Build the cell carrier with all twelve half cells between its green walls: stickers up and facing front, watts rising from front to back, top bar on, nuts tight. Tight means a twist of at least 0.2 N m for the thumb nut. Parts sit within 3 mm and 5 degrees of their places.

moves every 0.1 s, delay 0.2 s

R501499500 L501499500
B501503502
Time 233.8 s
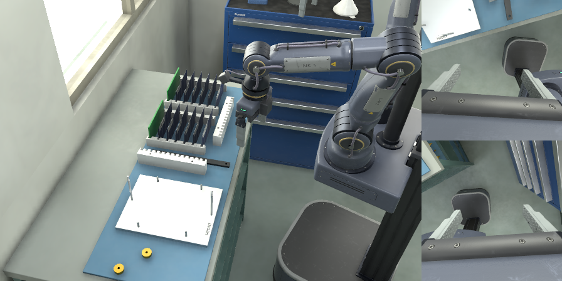C543 R596700647500600500555500583110e663634607 L528704477500600500555500583110e604633463

B503511507
B505522514
B507533521
R499499496 B509542527
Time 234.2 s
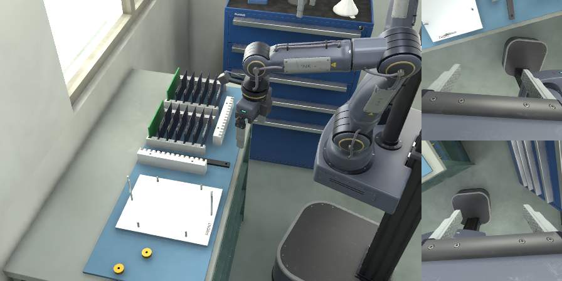C543 R590700644500600500554500584110e657634605 L526704472500600500554500584110e602633459

B510551533
B511557536
B513562539
B513564541
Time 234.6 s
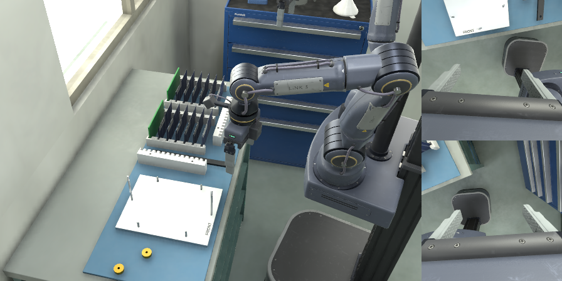C543 R564700622500600500545500589110e635634590 L517704445500600500545500589110e593633440

B513566543
L501500498 B512564541
B512561539
B511556536
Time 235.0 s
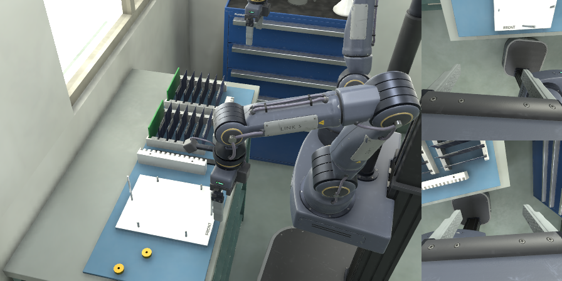C543 R533700590500600500534500594110e608634568 L508705409500600500534500594110e585633414

B510548531
B508538524
B507529519
B504518512
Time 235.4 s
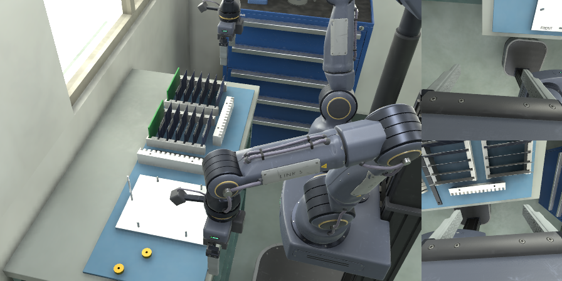C543 R512699563500600500525500597110e589634548 L504705380500600500525500597110e581633393

hold
hold
hold
hold
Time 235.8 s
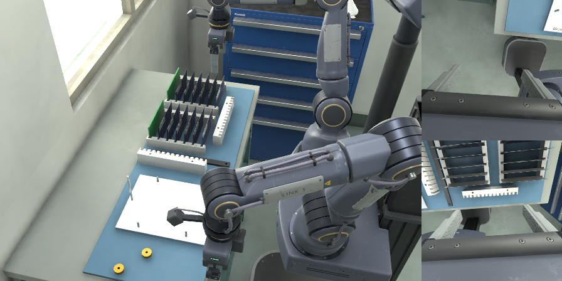C543 R508700558500600500523500597110e585634544 L504704374500600500523500597110e580633388

hold
hold
hold
hold
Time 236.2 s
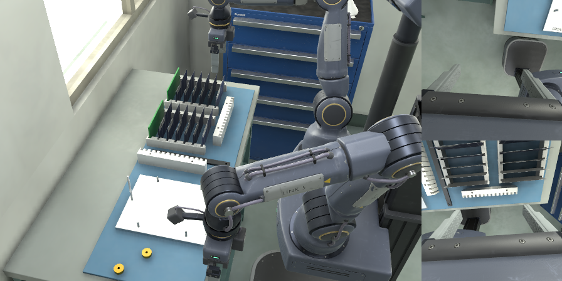C543 R508700558500600500523500597110e585634544 L504704374500600500523500597110e580633388

L499499508500500500460
L496499518500500500460
L492500533500500500460
L488500545
L486500551
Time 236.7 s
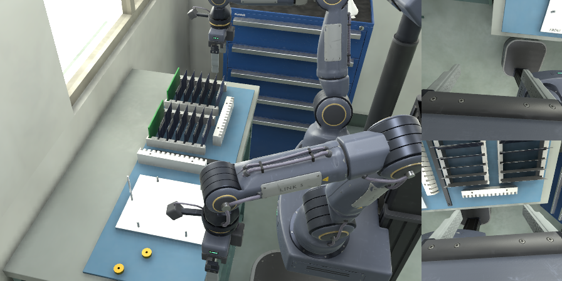C543 R508700558500600500523500597110e585634544 L503704380500600500523500597110e579633388

L486500551501501500460
L486499554501501500464
L486499553
L486499552500500501500
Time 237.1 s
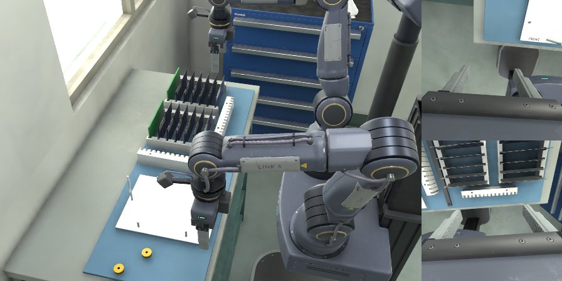C543 R508700558500600500523500597110e585634544 L497705402501600500523500597065e570633386

L486500552
L486500552
L486500553
L486499554
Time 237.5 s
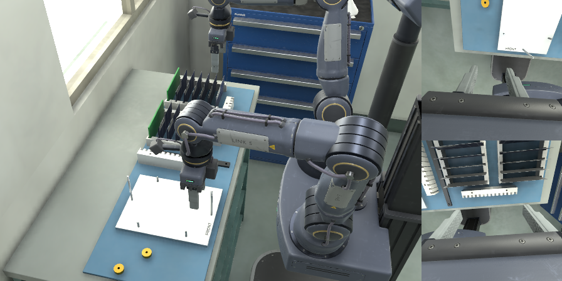C543 R508700558500600500523500597110e585634544 L490705425500600499523501597050e556634389

L486499553
L486500552
L486500552501501500500
L485500553
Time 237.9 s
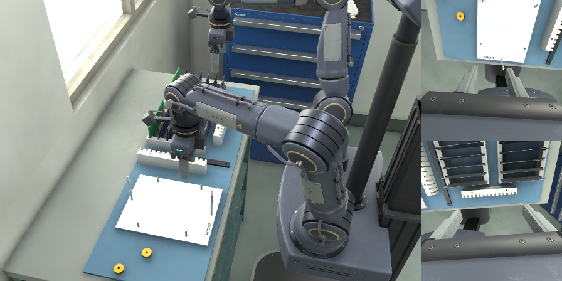C543 R508700558500600500523500597110e585634544 L484704449500600499523501597050e539636398

L486500551
L486503552
L486507550
L486515549
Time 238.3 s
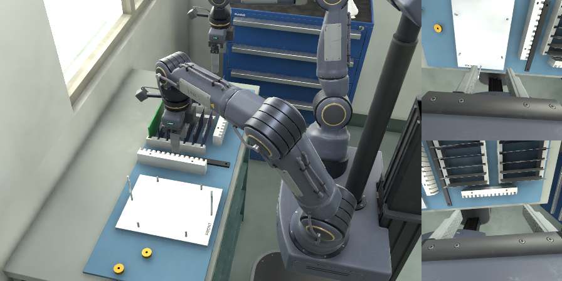C543 R508700558500600500523500597110e585634544 L478705472501600500524500597050e525641413

L487523547
L489533539
L491541530
L494548522
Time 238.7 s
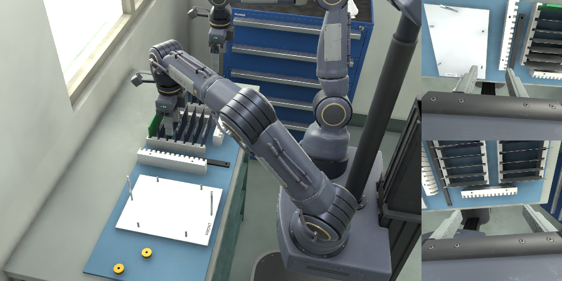C543 R508700558500600500523500597110e585634544 L472713493501600499524500597050e516650431

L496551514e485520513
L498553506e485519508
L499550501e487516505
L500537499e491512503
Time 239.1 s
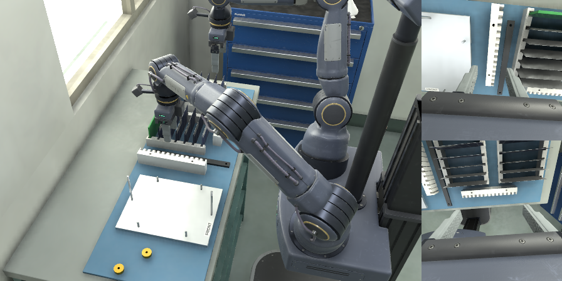C543 R508700558500600500523500597110e585634544 L470734502501600499524500597050e510659438

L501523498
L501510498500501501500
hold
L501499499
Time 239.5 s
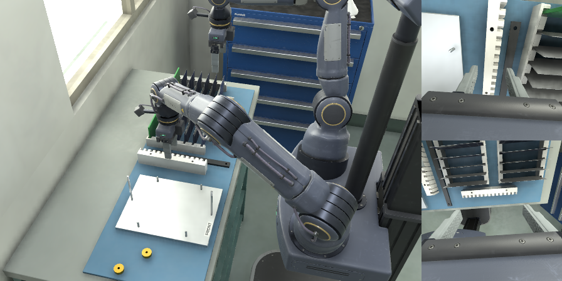C543 R508700558500600500523500597110e585634544 L470749503500600500524500597050e507662439

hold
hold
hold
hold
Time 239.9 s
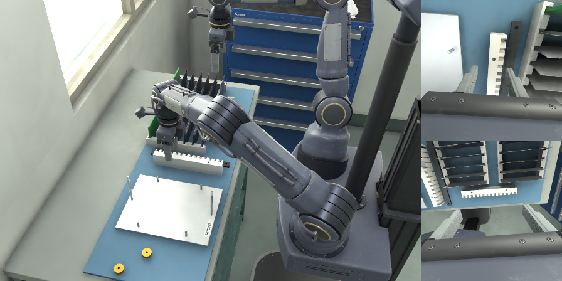C543 R508700558500600500523500597110e585634544 L470749502500600499525501597050e507662439

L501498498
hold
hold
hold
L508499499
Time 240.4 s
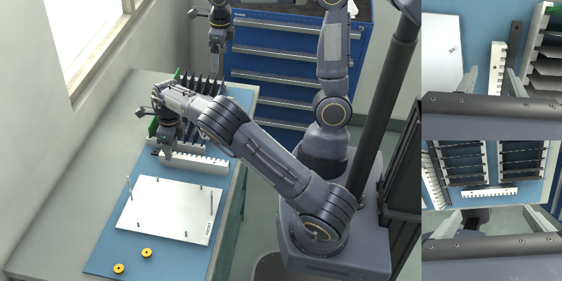C543 R508700558500600500523500597110e585634544 L470749502500600500525501597050e507662439

L518499498
L531498497500499500500
L539498496
L533499496
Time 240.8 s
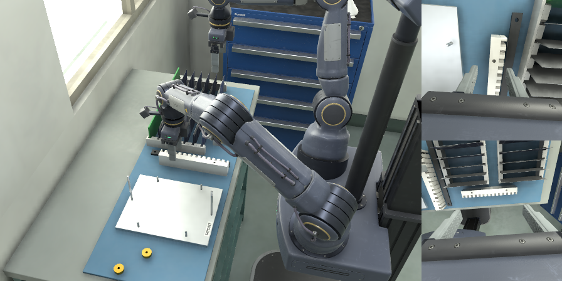C543 R508700558500600500523500597110e585634544 L477748502500600499524501597050e510658438

L523500497
L511501498
hold
hold
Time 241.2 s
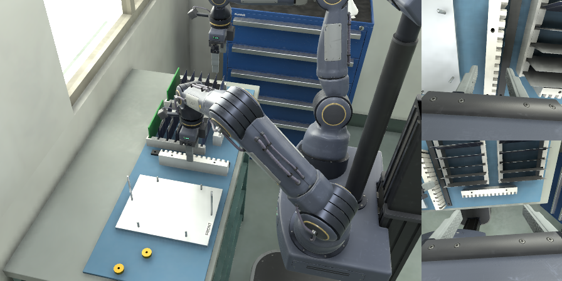C543 R508700558500600500523500597110e585634544 L487749501500600499524501597050e514653436

L501499499
L501500499
L501504499
L501509499
L501515499
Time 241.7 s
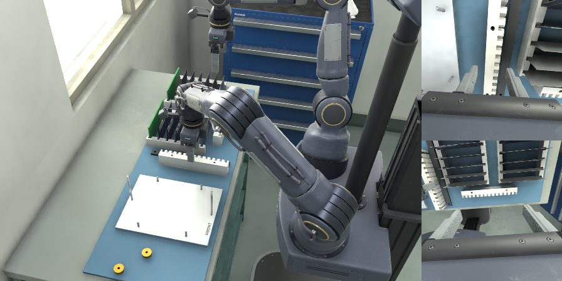C543 R508700558500600500523500597110e585634544 L487749501500600499524501597050e514654437

L500520499
L500518499
L501512499
L501505499
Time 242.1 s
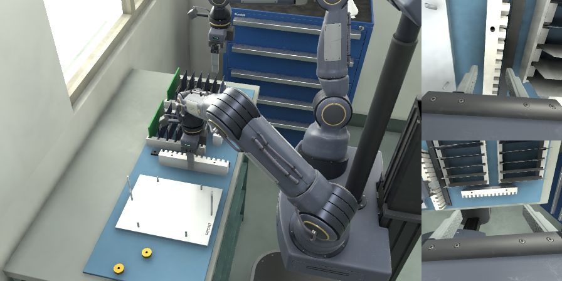C543 R508700558500600500523500597110e585634544 L487757501500600499524501597050e512657439

hold
hold
L501499499501500500460
L501499499501500500460
L501499499500500500460
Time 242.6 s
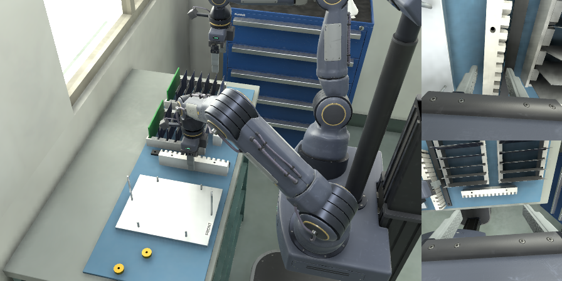C543 R508700558500600500523500597110e585634544 L487759501500600499524501597050e511657439

hold
hold
L501500499500499500461
hold
